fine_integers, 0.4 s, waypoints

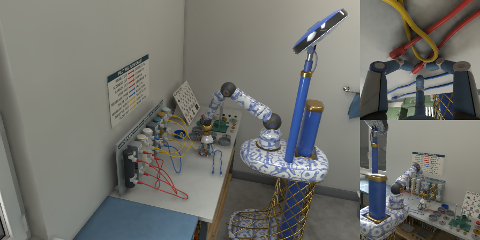R 458 -57 8, -13 17 -98, -86 -51 3, 29, tips 0 -22 132, 19 11 133, -19 11 133. Base. Camera 175 1807 1158, 23 -87 -43, -96 -27 2
45799,-5683,775,-26486,15052,3023,2861,0,-2222,13229,1948,1131,13291,-1918,1114,13273,0,0,0

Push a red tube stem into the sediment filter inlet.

45814,-5707,320,-26485,15051,3008,2902,0,-2305,13303,1967,1150,13282,-1987,1145,13270,2,-48,0
